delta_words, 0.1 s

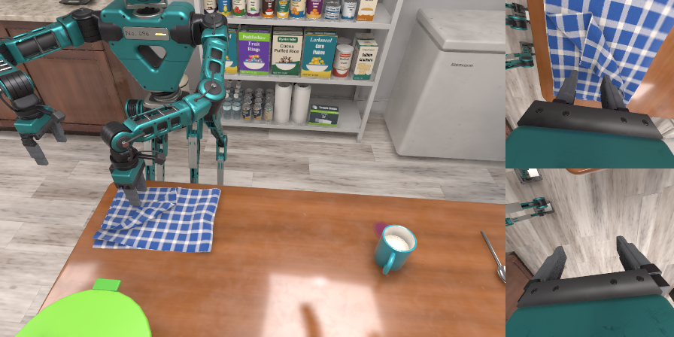R -589 616 726, 0 100 0, -8 0 -100, 94. L -325 694 619, 0 100 0, -8 0 -100, 44. Camera 761, 0 69 72, 100 -1 0

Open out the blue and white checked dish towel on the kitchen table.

R right 0 L left 35 down 5 away 22
